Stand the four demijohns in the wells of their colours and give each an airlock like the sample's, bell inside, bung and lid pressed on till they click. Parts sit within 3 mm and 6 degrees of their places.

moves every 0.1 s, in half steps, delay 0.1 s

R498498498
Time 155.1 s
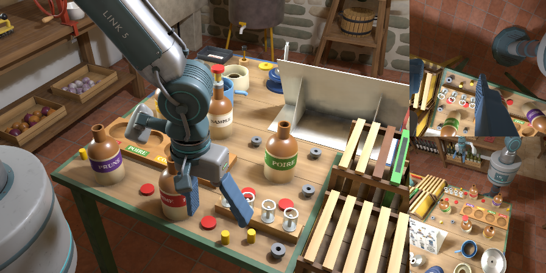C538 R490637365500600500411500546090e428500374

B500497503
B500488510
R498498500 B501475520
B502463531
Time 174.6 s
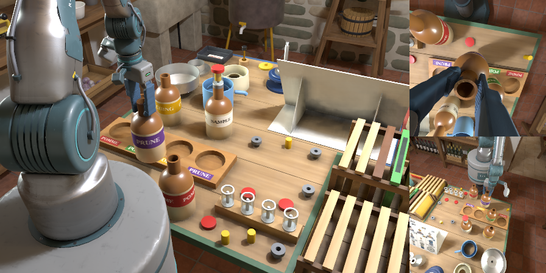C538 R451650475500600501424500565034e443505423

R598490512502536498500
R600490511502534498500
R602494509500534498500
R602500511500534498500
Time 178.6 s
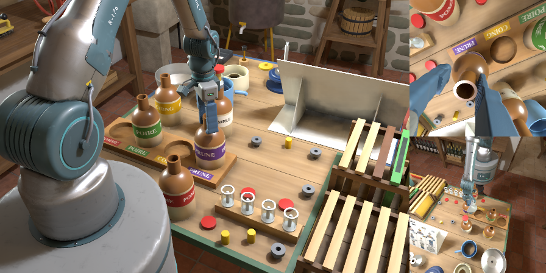C538 R496668480500600500469500595052e471523435

hold
hold
R498478498
R498454498
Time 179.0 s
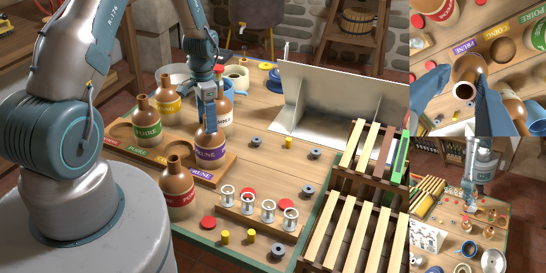C538 R495668480500600500469500595052e471523435

R495424494500496500500
R491406489500490500500
R481400472500484500500
R473404453498480500500
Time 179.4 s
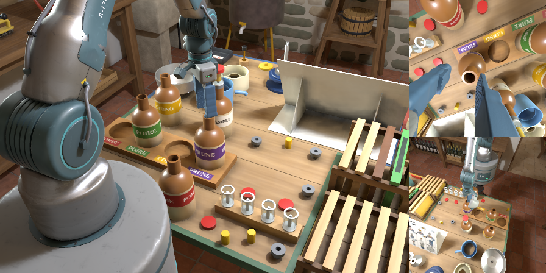C538 R494651479500600501464500593052e467513427

R466410441498476500500
R463416436500474500500
R462420430498472500500
R460420428498472500500
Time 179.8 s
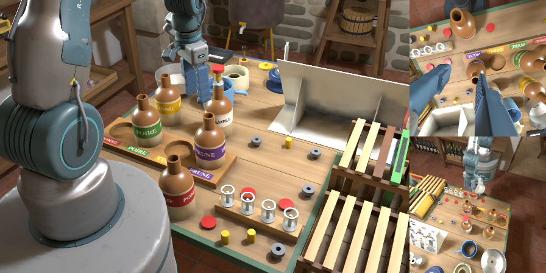C538 R487632466501600501447500585052e458499410

R460422428498472502500
R460422426498472502500
R460424426498474500500
R460424426498474500500
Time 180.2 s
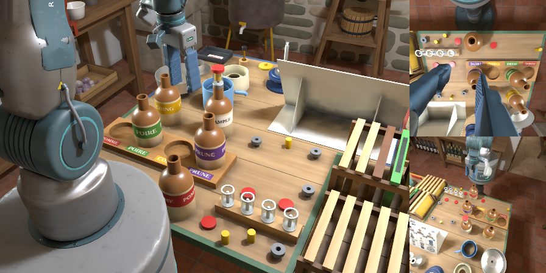C538 R480617453501600501433500574052e447489389

R460426428496476500500
R463430434496478502500
R470444449498484502500
R480460462498490500500
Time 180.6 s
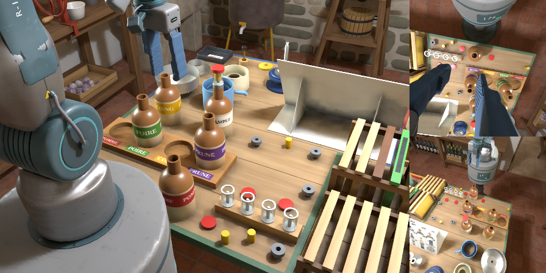C538 R471600436501600501419500559052e436485366

R490480481498494500500
R497494492
hold
hold
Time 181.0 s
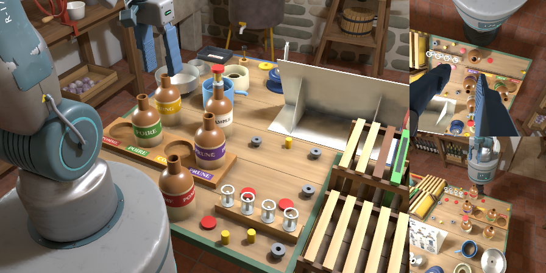C538 R469596433501600501417500556052e432486358

hold
hold
R500496498
hold
R502498498
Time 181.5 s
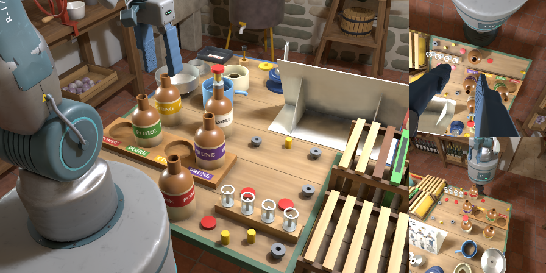C538 R469596433501600500417500556052e432486358

hold
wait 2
R498500498
R498508498e500508502
R500518498e500520502
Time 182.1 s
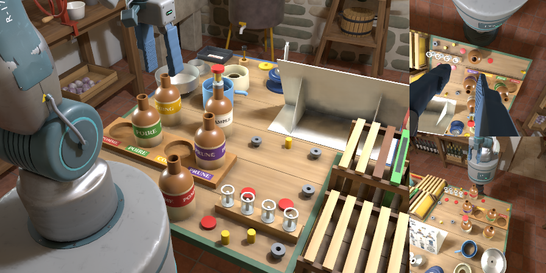C538 R469596433501600500417500556052e432486358

R500526496e500532500
R500534496e500538500
R498542498e502540504
R498548498e505540508
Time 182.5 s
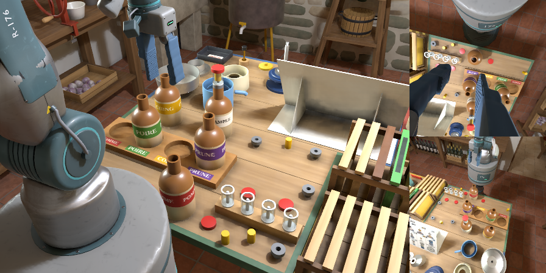C538 R469601433501600500417500556052e432491359

R500544498e503540506
R500538496e500540502
R498534496e500540498
R498536498e500540500
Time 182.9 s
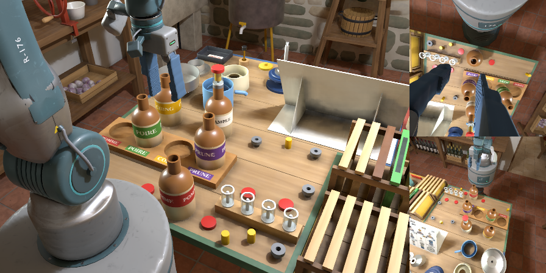C538 R469613433501600500417500556052e433500359

R500540498e502540502
R500538498e500540502
R500536498e500540500
R500536498e500540500
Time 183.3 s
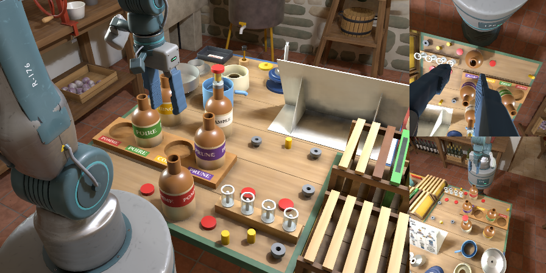C538 R469621433501600500417500556052e433509359

R498538496e500540500
R498536498e500540500
R500538498e500540502
R500536498e500540502
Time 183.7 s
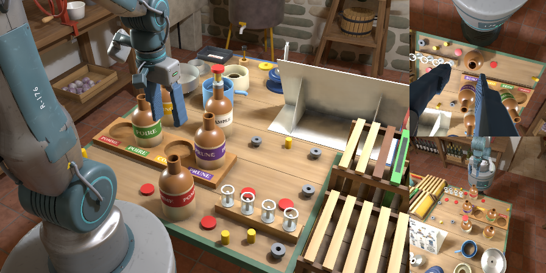C538 R469630433501600500417500556052e433517359

R500536498e500540502
R500536498e500540502
R498538498e500540502
R498536498e500540500
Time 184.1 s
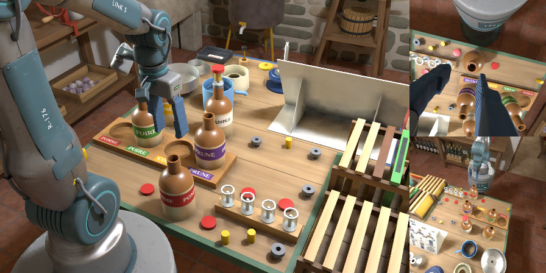C538 R469638433501600500417500556052e433526359

R500538498e500540502
R500536498e500540500
R500538496e500540500
R500534498e500540500
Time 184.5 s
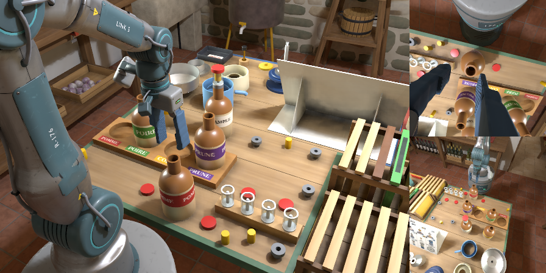C538 R469646433501600500417500556052e433534359

R500528498e498540496
R498518498e497534494
R498508498e500518498
hold
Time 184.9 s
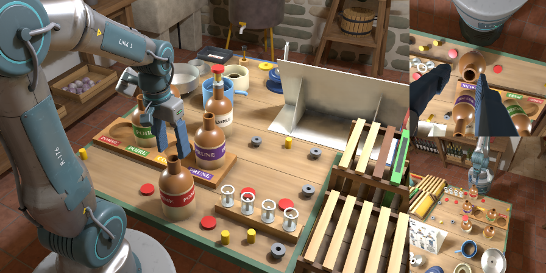C538 R469653433501600500417500556052e432543358

hold
hold
hold
R500512498
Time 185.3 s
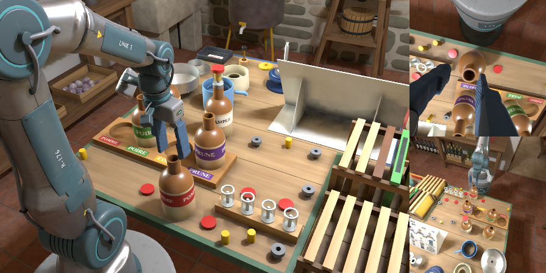C538 R469654433501600500417500556052e432543358

R500526498500500502500
R498538498
R498546500
R498544500
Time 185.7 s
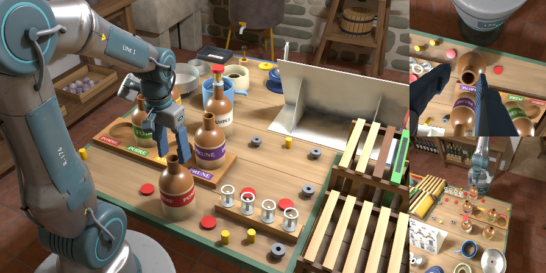C538 R469659433500600500417500556052e434543362

R500540498
R500528496
R500516496500500500477
R502504496
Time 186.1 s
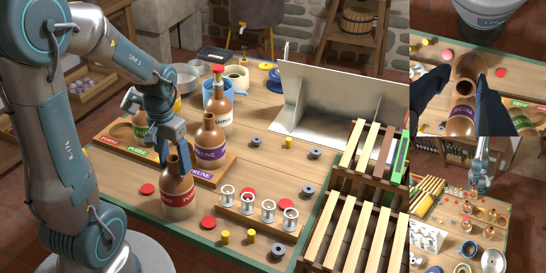C538 R469667434500600500417500556052e437543368

hold
R502498498
hold
hold
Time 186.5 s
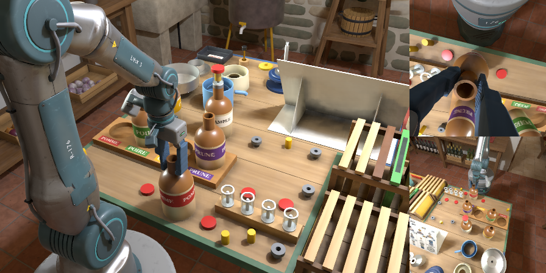C538 R470669433500600500417500556035e437543368

R500498498500500500490
hold
hold
R500490498
R500478498
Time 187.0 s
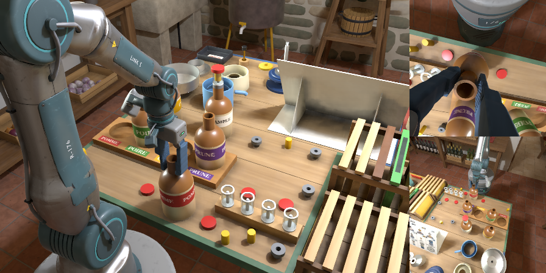C538 R470669433500600500417500556035e437543368

R500460498
R500448498
R500452498
R500454500
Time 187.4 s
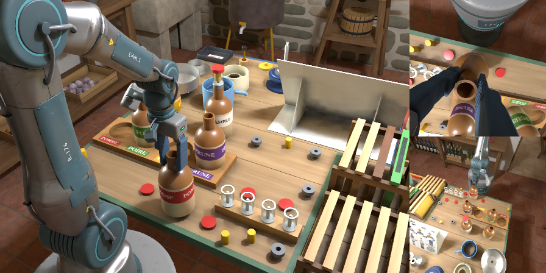C538 R470663433499600499417499556034e435543364

R500468500
hold
hold
hold
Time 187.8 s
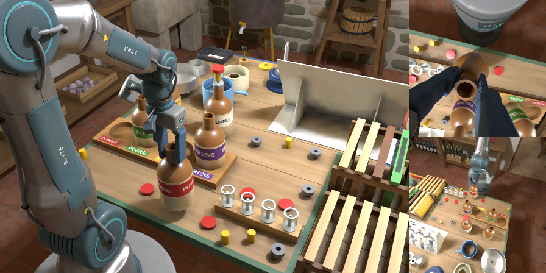C538 R470659433499600500417499556034e434543362

R492480503
R481472510
R462470522
R445474532502500498500
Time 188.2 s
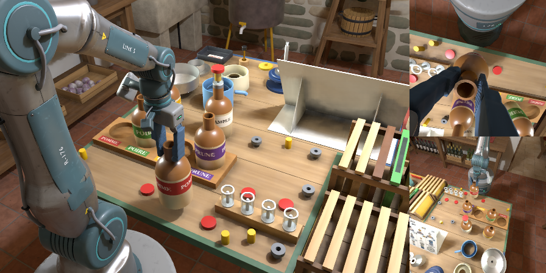C538 R468657434499600499417500556034e433543361

R426478544
R415482549
R409488554
R409490554
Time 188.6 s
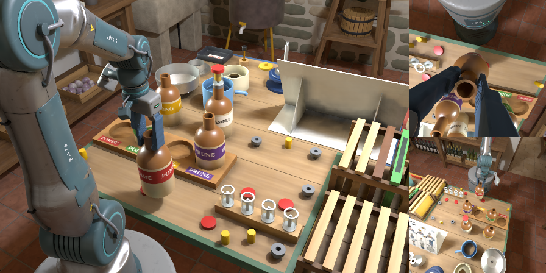C538 R455654442500600499417500556034e435543363

R409490554
R409490554
R409490554
R411490554
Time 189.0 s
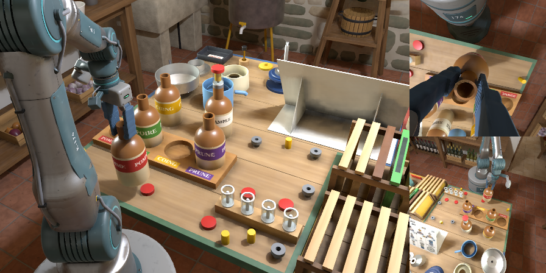C538 R433654455500600500417500556034e435543372

R414488558
R418490565
R428490576
R441490585
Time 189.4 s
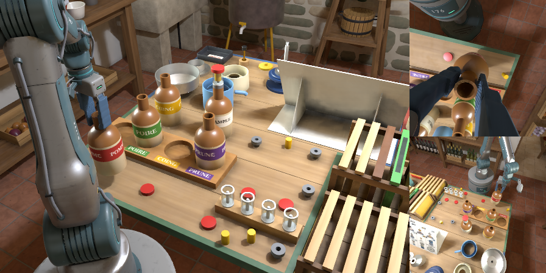C538 R414654468500600499417500556034e431545386

R462498593
R483490600
R505486602
R519484603
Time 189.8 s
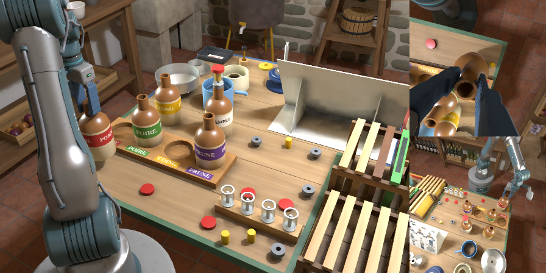C538 R405655488500600499417500556034e425551404

R531492599
R535492597
R533496585
R526498570
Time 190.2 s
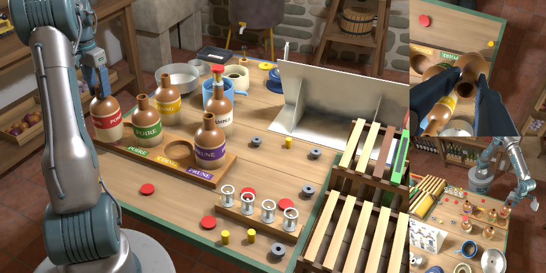C538 R410654510500600499417500556034e425561421

R519500548
R513500529
R507496511
R504492502
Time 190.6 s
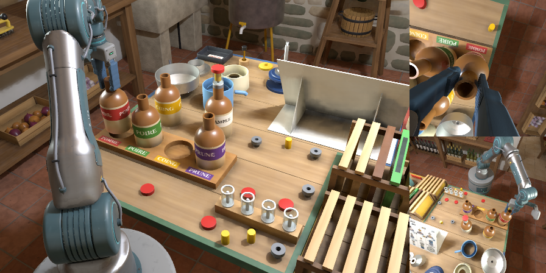C538 R414657523500600500417500556034e426568430

hold
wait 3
R504486496500500498500
hold
R504488498
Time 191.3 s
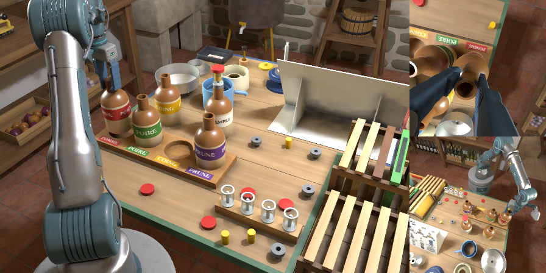C538 R414657523500600500417500556034e426568431

hold
hold
R504496500
R504504504500500498500
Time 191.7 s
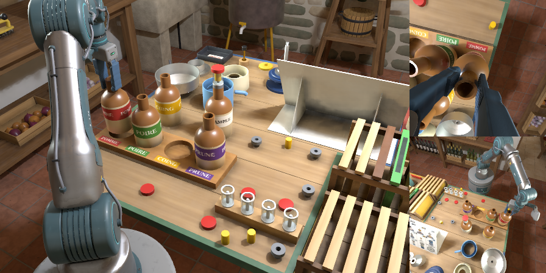C538 R414657523500600500417500556034e426568431

R504510504
R502508502
R502506498
R502504496
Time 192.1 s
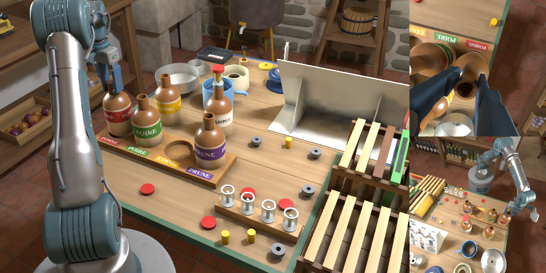C538 R415661524500600500417500556034e426570433

R502506498
R502506498
R504506496
R504504496
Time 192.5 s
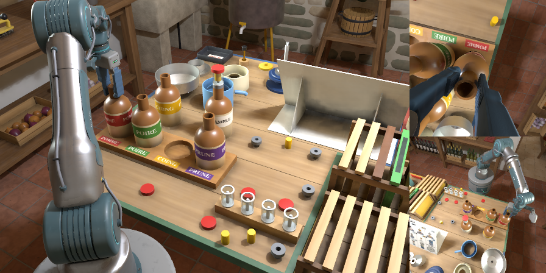C538 R415665525500600500417500556034e426571434

R502498496
R502500498500500500517
hold
hold
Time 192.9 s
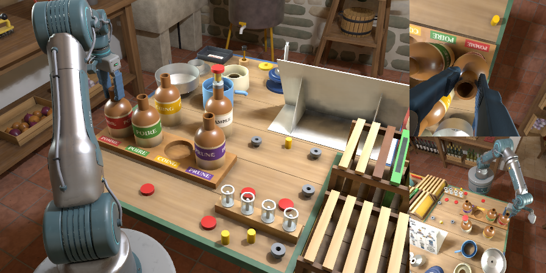C538 R415667524500600500417500556034e426571434

hold
hold
hold
R502484498
R500464498
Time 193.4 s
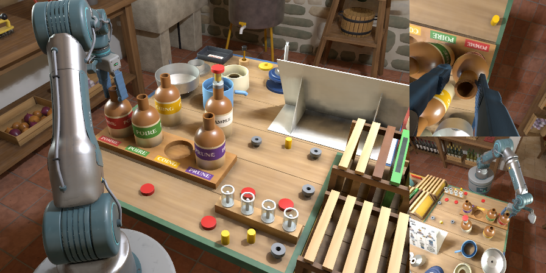C538 R415667524500600500417500556051e426571434

R502440500
R508432503
R536444516
R562462530
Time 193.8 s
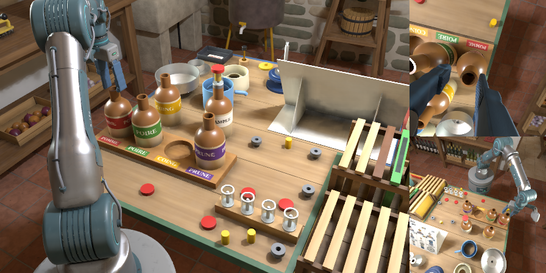C538 R415656525500600500417500556051e426569432

R583478539
R591486543
R595494542
R593498542
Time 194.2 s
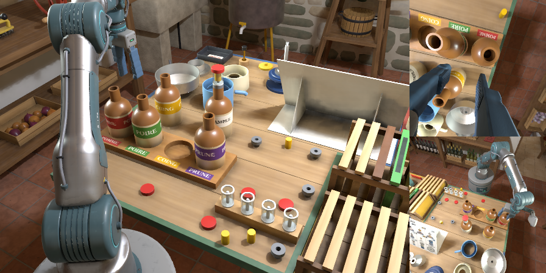C538 R431651533500600500417500556051e433575438

R589502541
R582506537
R563510527
R540514518
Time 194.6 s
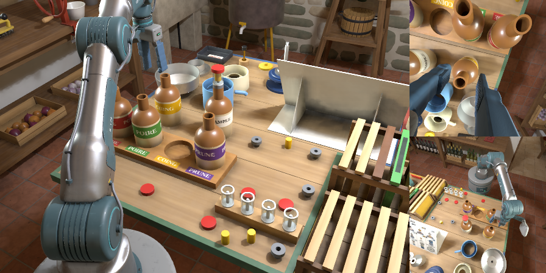C538 R451651542499600500417500556052e442586448

R517508506
hold
hold
hold
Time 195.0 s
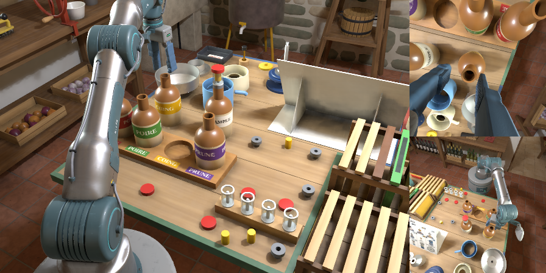C538 R456654545500600500417500556051e445591450

R500498498
hold
R500504498
R500518500
R502532500
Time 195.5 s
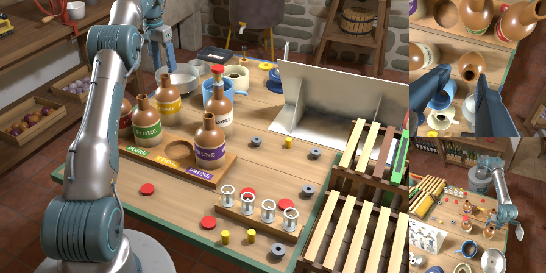C538 R456654545500600500417500556051e445591450

R502544500
R502546500
R500544498
R500534496
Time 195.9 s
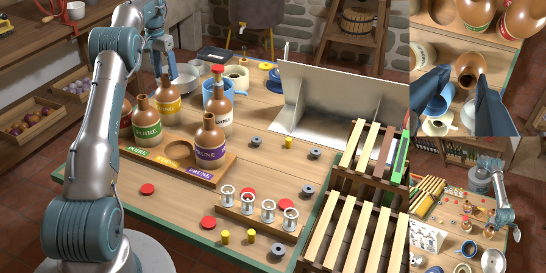C538 R457663546500600500417500556051e445593451

R500520496
R500508496500500500477
R502502496
R504498496
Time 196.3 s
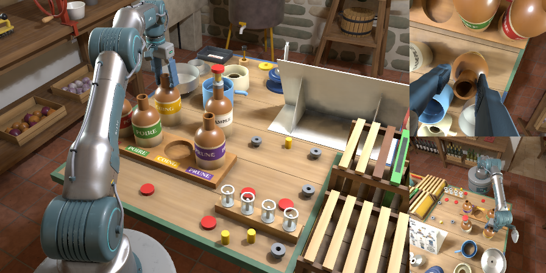C538 R457669546500600500417500556051e445593452

hold
R502496498502500500490
hold
R500494498
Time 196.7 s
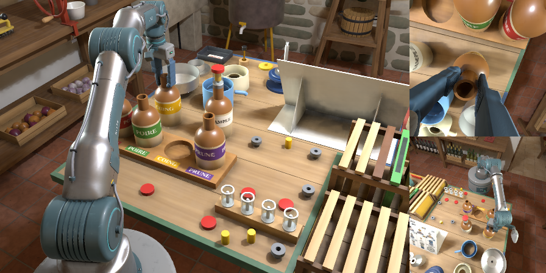C538 R457669546500600500417500556035e445593451

R500486498500500500500
R500474498
R500456496
R500442496
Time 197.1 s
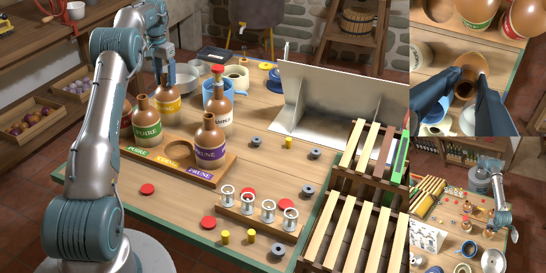C538 R457668546499600499417500556035e445593451

R500438496
R500454496
R500474498
hold
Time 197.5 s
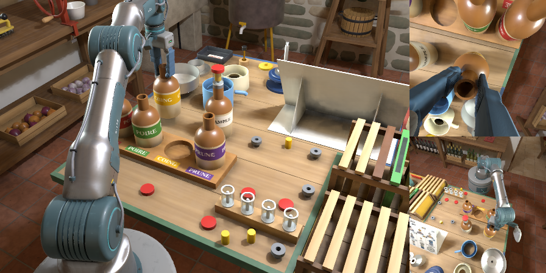C538 R457659546499600500417500556034e445592451

hold
hold
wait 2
R497488494500500496500
hold
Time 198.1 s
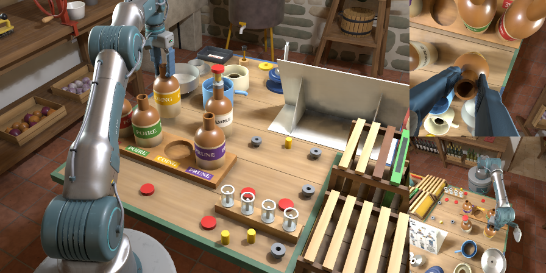C538 R457659546499600500417500556034e445592451

R495488494
hold
hold
hold
R505478489
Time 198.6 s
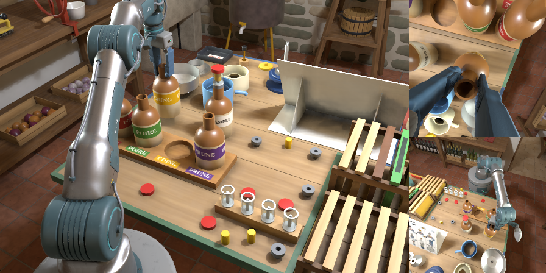C538 R457659546500600500417500556034e445591450

R512466479
R528464459
R540470439
R552478420
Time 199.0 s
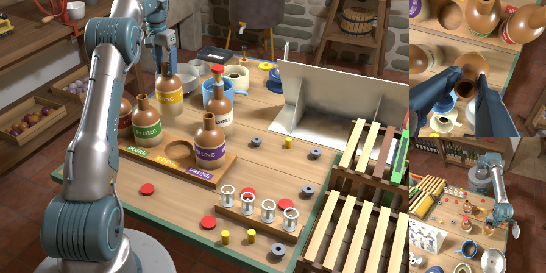C538 R459656542500600500417500556034e446585446

R555484410
R543488399
R525488393
R504486389
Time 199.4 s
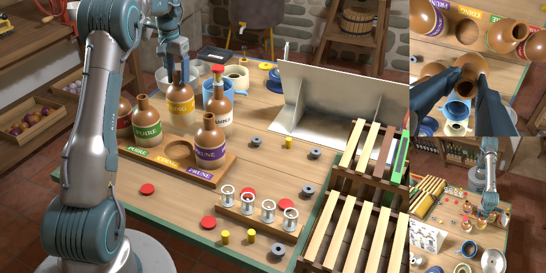C538 R471655520500600501417499556034e450569431

R488488393
R482490403
R481496420
R484502443
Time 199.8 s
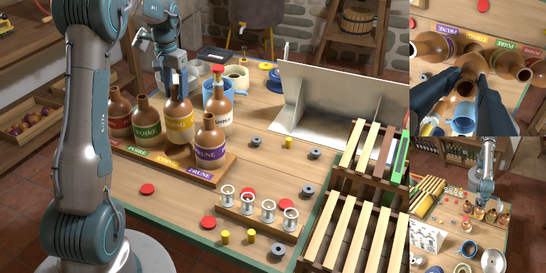C538 R469655499500600501417500556034e447556413

R490504465
R494498485
hold
hold
